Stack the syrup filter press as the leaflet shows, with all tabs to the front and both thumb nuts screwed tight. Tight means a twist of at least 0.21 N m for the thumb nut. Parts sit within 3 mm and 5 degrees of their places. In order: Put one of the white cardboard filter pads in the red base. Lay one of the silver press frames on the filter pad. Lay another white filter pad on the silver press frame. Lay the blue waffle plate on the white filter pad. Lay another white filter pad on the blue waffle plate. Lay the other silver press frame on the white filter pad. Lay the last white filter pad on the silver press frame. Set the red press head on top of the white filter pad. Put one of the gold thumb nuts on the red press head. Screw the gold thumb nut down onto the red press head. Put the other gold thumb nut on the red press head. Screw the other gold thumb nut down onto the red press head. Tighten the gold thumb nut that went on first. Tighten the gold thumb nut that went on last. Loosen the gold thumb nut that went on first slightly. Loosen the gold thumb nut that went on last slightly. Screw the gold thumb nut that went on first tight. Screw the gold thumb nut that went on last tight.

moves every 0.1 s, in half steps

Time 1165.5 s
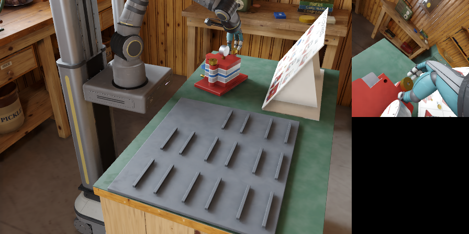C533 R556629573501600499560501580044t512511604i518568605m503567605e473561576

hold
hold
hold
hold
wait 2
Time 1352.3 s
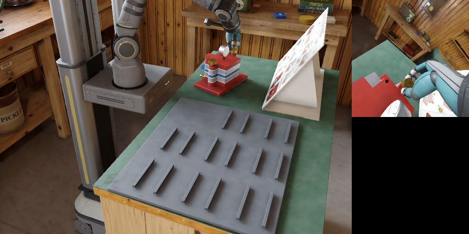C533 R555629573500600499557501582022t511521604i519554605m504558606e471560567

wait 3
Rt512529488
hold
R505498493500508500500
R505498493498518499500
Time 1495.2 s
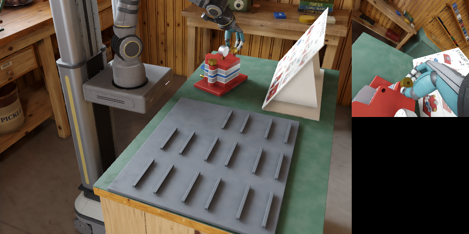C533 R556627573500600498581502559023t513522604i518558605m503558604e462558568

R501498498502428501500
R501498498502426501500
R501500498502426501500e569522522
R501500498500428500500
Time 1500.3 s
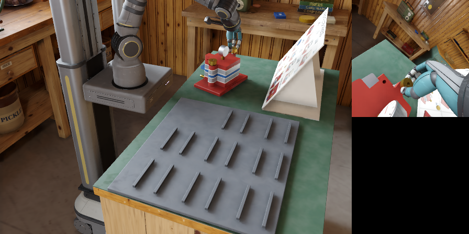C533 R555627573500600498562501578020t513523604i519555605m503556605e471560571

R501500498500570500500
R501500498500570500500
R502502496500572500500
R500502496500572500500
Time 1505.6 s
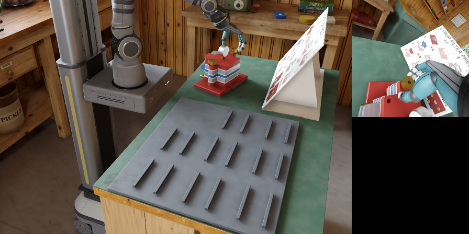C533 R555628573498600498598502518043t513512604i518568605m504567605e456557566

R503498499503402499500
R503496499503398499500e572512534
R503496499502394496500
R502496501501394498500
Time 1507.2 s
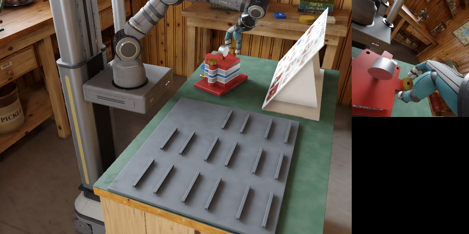C533 R555628572502600499454501589043t513512604i518568605m504567605e496575573

hold
Rt500503500i500497500m500498500
Rt500508500i500492500m500492500
Rt500512500i500488500m500489500
Rt500511500i500488500m500489500
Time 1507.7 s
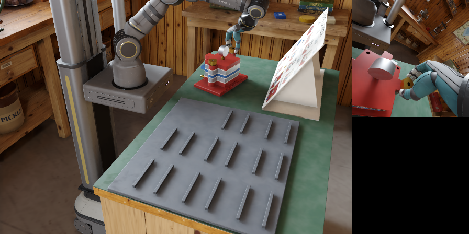C533 R555628572502600499455501589028t513519605i517559605m504559605e496575573

Rt500504499i500498499m499500500
Rt501509497i500497498m500500499
Rt501517495i500493497m500498498
Ri500491497
R500498500502502501500t501518496i500489498m500495499
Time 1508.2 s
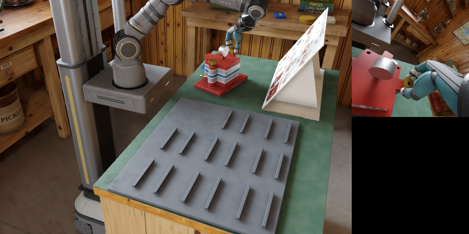C533 R555628572502600499455501589025t513521604i518558604m503559604e496575573

R500498500502508501500m500495499
R500498500500518500500t502517495
R498498499500532500500
R498498499500544500500t502514496i499491498m500496499
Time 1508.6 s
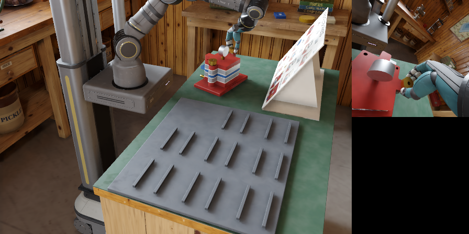C533 R555628572501600499460501592024t512521604i519557605m503558605e495574573

R498498499500556500500t502516495i499490497
R498498499500564500500t503517495i499489497
R498498499500570500500
R498498499500572500500t503512497i499493498m500497499
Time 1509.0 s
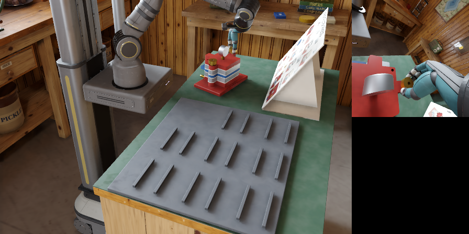C533 R555628572501600499498501600024t512521604i518557605m503558605e488568573

R500498500500572500500e441466505
R500498500500570500500t503513497i499492498
R500498500501570498500t503515496i499491498
R498498499501570498500t502512497i499493498
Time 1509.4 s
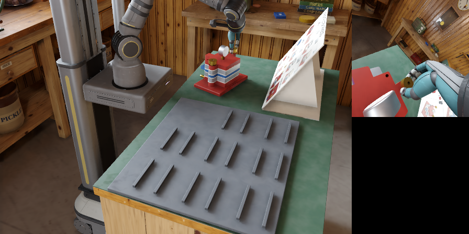C533 R555628572500600499534501594024t513521604i518558605m503558605e478563573

R500498500500572500500t502514496i499491498m501497499
R500498500500572500500t502516496i499490497m501496499
R500498500500572500500t502517495i500489497
R500498500500570500500
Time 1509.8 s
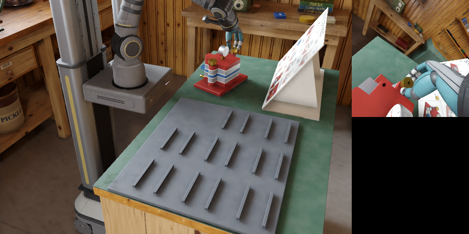C533 R555628573500600499574501567024t513521604i517558605m503558605e466559570

R498498499500570500500m500495498
R498498499498572499500t503517495
R498498499498572499500
R501498498498572499500
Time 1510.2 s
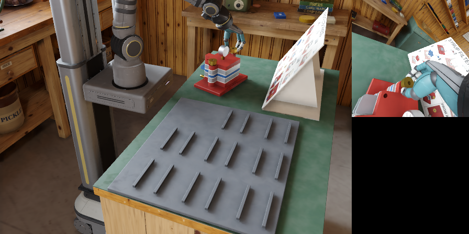C533 R556628573499600499595501530024t512522604i518558605m503559605e457558565

R501498498500570500500
R502498496500570500500
R501500498500572500500
R501500498498572499500
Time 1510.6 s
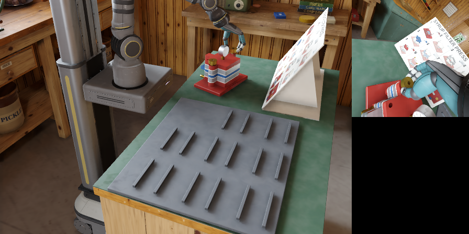C533 R556628573498600500599501489024t513522604i518559605m503558604e455558566

R501498498498574499500
R501498498498574499500
R501498498497574501500t504516496i498487497
R501498498499572502500
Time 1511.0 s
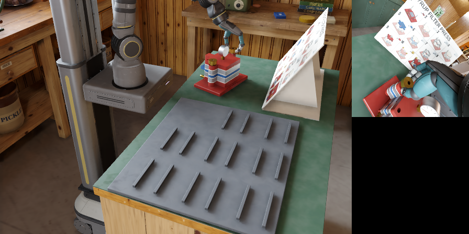C533 R556628573499600500586501449024t513522604i518559605m503558604e458558569

R500498496499572502500
R500500496499572502500
R500500496497574501500
R499498497497572501500t501510497i500491497m501497499
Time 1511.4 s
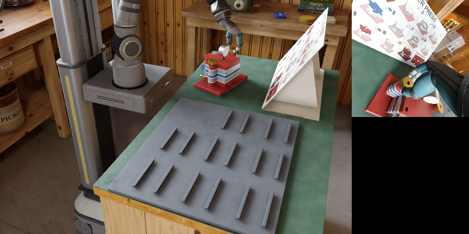C533 R556628572498600501557501418023t515522604i517559605m503558604e465559573

R499498497500566500500t500510497
R501498498500558500500
R501498498500546500500e534514528
R501498498500534500500
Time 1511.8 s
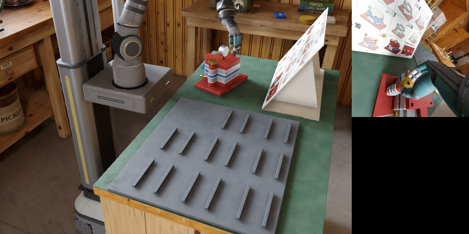C533 R556628572499600501527501404024t514521604i518558605m504558604e473562578

R498498499500520500500
hold
hold
Rt501512497
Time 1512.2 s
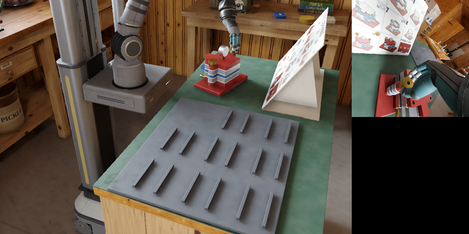C533 R556628572499600501516501401024t514521604i518559605m504558604e475562579

Rt501514496i499490497
Rt501511497i499492498
Rt500504500i500497500m500499500
Rt500499500i500501500m500501500
Rt500498500i500501500m500501500
Rt500498500i500502500m500502500
Rt500497500i500502500m500503500
Rt500494500i500506500m500506500
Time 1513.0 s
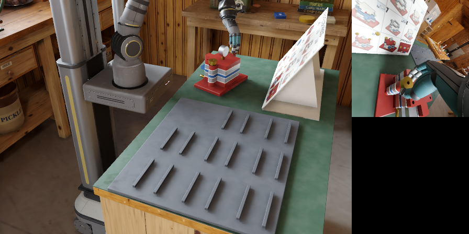C533 R556628572499600501516501401029t514519604i518561605m504560605e475562579

Rt499492500i500507500m500506500
Ri500505500m500505500
Ri500502500
hold
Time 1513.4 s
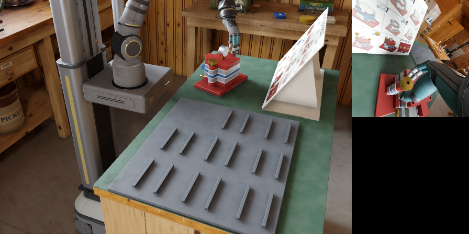C533 R556628572499600501516501401043t513511604i518567605m503567605e475562579

hold
R501500498500498500500
R502498496500488500500m500501500
R502498496500474500500
R500498496500454500500
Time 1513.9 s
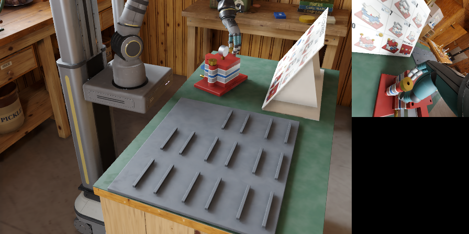C533 R556628572499600501525501403044t513511604i518567605m503568605e473562579

R499500497500436500500
R499500497500418500500
R499500497500406500500
R498500499500400500500
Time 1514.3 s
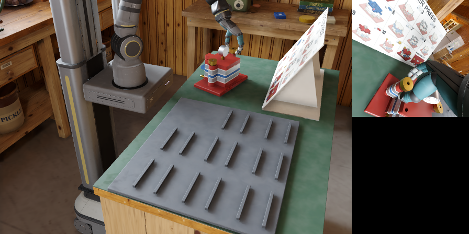C533 R557628572498600500561501421044t513511604i518567605m503568605e465559573

R498500499500398500500
R499500497502398501500
R499500497502398501500
R500498496503402499500
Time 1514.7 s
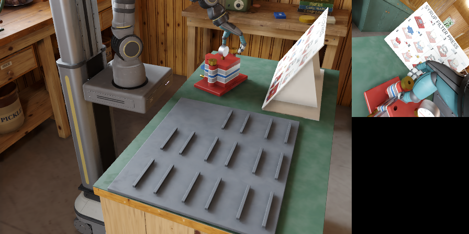C533 R556628573497600499595502470044t513511604i518567605m503568605e456557567

R499498497501406498500
R499498497501408498500
R501498498500406500500
R501498498502404501500
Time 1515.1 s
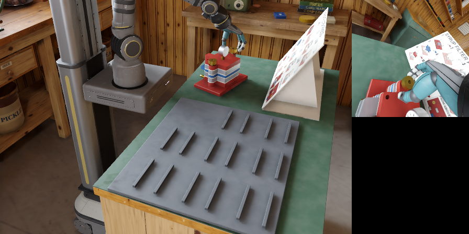C533 R555628572498600498597502525044t513511604i518567605m503568605e457558565

R504496500503398499500
R504496500503396497500e581516544
R504496500503394497500
R503498499501394498500
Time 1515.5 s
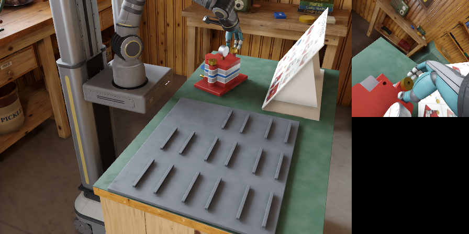C533 R555628573500600498560501580044t513511604i518567605m503568605e469560571

R501500498501396498500
R499502497502396501500
R499502497502396501500
R499500497501400503500e582552503
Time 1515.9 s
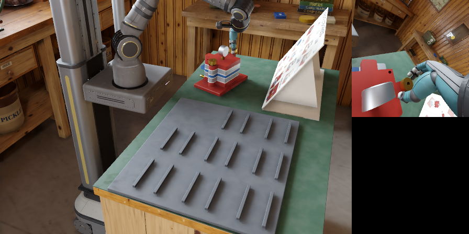C533 R555628572502600499502501600044t513511604i518567605m503568605e485567574

R501500498500410500500
R500500500500424500500
R498500499500442500500
R498500499501462503500
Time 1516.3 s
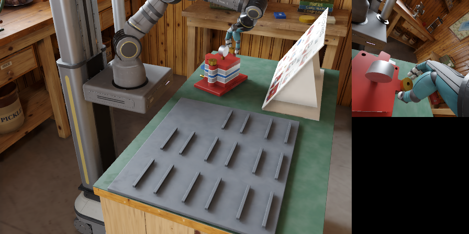C533 R555628572502600499459501591044t513511604i518567605m503568605e495574574

R499500497
R499500497500492500500
hold
hold
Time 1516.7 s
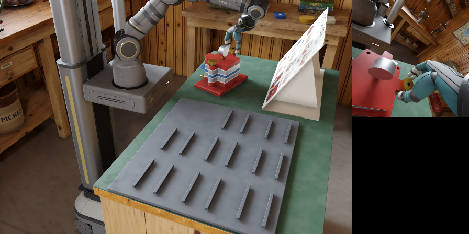C533 R555628572502600500454501589044t513511604i518567605m503568605e497575574

hold
Rt500506500i500495500m500495500
Rt500511500i500489500m500489500
Rt500512500i500488500m500489500
Rt500505500i500495500m500495500
